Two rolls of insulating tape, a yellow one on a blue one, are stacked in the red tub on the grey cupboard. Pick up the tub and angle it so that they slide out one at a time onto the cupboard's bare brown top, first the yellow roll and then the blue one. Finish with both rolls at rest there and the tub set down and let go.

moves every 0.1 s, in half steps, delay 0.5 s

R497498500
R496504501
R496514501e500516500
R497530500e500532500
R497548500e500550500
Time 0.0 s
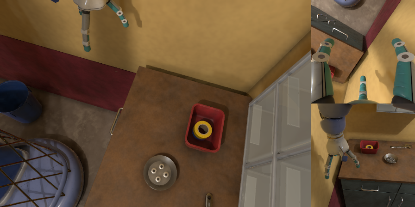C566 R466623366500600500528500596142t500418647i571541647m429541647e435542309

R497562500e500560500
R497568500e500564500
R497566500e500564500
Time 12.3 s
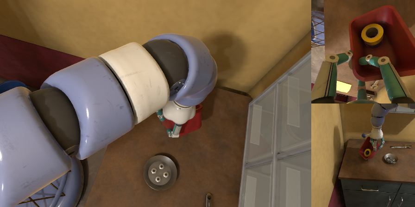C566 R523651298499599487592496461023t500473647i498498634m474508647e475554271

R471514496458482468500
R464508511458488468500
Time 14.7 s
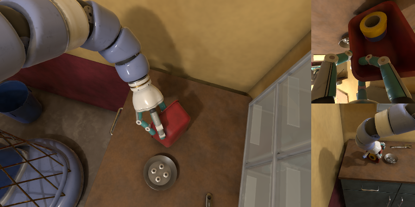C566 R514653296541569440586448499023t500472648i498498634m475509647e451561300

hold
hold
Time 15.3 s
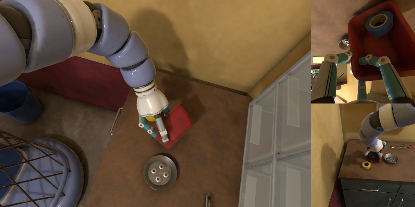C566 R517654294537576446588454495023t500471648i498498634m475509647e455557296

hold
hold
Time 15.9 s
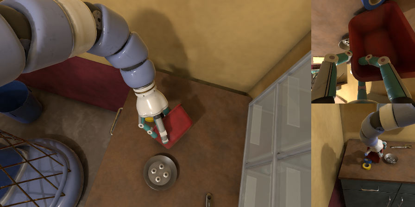C566 R517654293537576446588454495023t500472648i498498634m475509648e455557296

R569482494507504510500
R566474486510506510500
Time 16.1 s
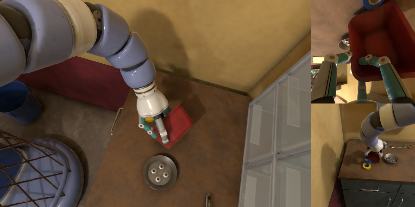C566 R518653293536576446589454495023t500472648i498498634m475509648e455557296

R550470487512506511500
R535470490511506509500
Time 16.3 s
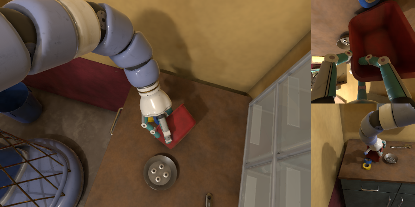C566 R521653293535576445589455495023t500472648i498498634m475509648e457560295

R515476494
hold
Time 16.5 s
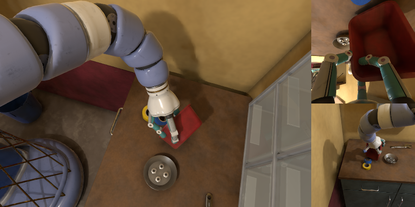C566 R527652293532578446591458493023t500471648i498498634m475509648e460563295

R500492500502500499500
hold
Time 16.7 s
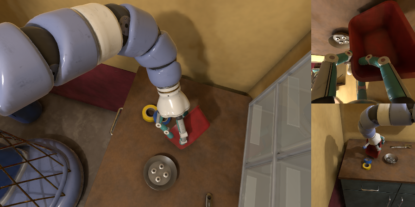C566 R532650292528581448592462490023t500472648i498498634m474509648e464564293

hold
hold
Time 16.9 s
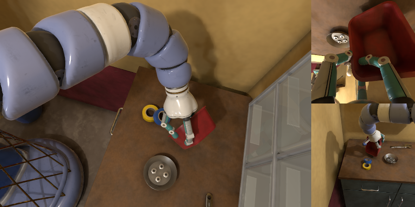C566 R534648291525583450593465487023t500472648i498498634m474509648e465564292

R480484514502498503500
R460470530505496504500e492448496
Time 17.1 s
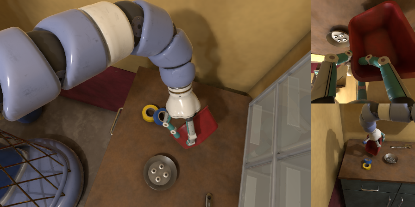C566 R534648291525583450593465487023t500472648i498498634m474509648e466563292

R433464551507494507500e483436500
R410468567507494507500e468440510
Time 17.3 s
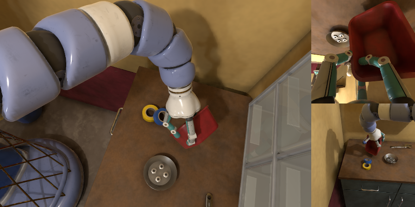C566 R534648291525583450593464487023t500472648i498498633m474509648e466563292

R393482577507496510500
R390486584507496507500
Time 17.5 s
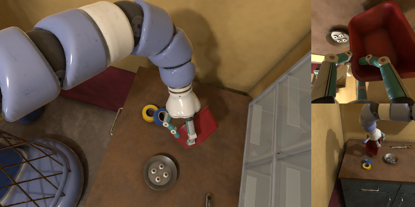C566 R533648291525583450593465487023t500472648i498498634m474509648e466563292

R390496584507496507500
R394504582507496507500
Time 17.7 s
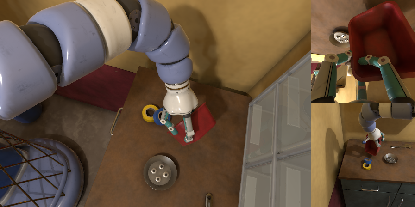C566 R528644296525585453593466488023t500472648i498498633m474509648e465557291

R405514574507496507500
R420526560
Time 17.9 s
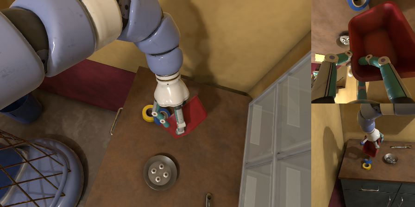C566 R521643301524586454594468489023t500472648i498498633m474509648e461553293

R448540537502498503500
R476544514
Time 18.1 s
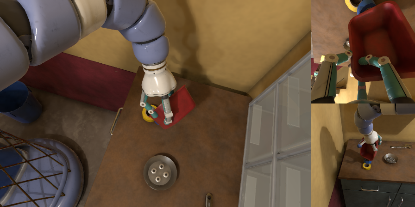C566 R511642309523587456595470490023t500472648i498498633m474509648e456552294

R503536493
R517520486
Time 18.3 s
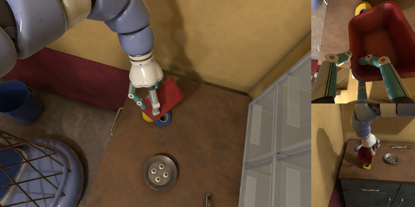C566 R505643314522588458595472491023t500471648i498498633m474509648e452552296

R525506480
R528500481
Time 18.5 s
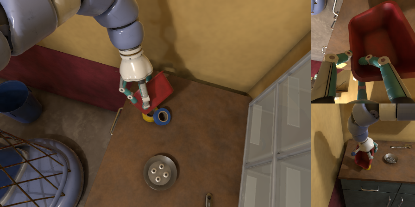C566 R499646319521589459596473491023t500471648i498498633m474509648e449555299

R528498481
R528498481
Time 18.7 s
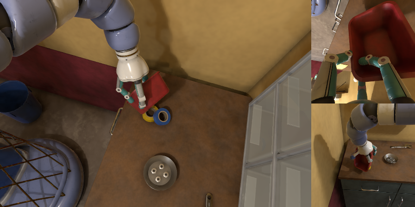C566 R499650318521589459596473491023t500471648i498498633m474509648e449557299

R528498481
R528498481
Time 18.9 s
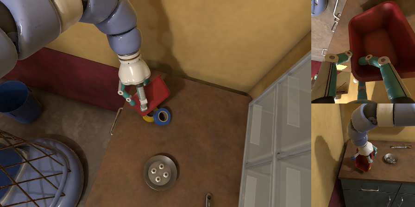C566 R501650317521589459596473491023t500471648i498498633m474509648e450558299

R530498479
R532496475
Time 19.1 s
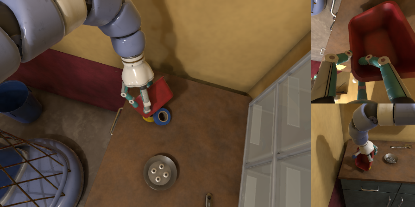C566 R503650315521589459596473491023t500471648i498498633m474509648e452558298

R538492471
R546488465499502498500
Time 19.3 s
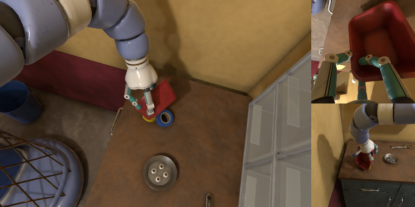C566 R507650313521589459596473491023t500471648i498498633m474509648e453557297

R556484458499504498500
R564482453499506498500
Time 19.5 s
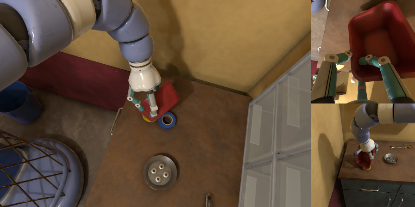C566 R508650312521589459596473491023t500471648i498498633m474509648e455558296

R572482445499508498500
R575484440499510498500
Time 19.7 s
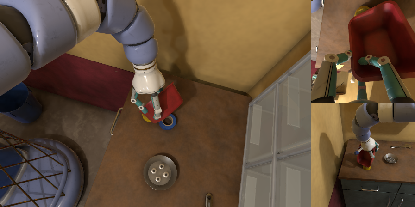C566 R511650310521589459596473491023t500471648i498498633m474509648e457557295

R573488440499510498500
R564490448499508498500
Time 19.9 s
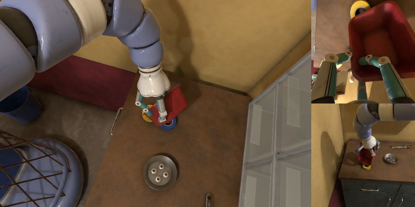C566 R516649307521589459596473490023t500471648i498498633m474509648e459557294

R544492465
hold
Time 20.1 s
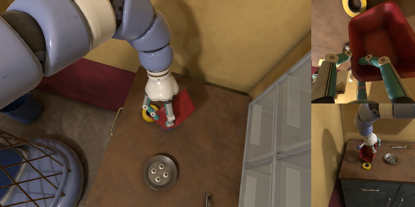C566 R522648303520589458596473488023t500471648i498498633m474509648e462557292

R508494494499500496500
R502496499
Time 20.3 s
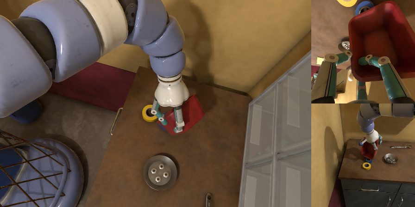C566 R529647297518589457595473485023t500471648i498498633m474509648e466559291

hold
hold
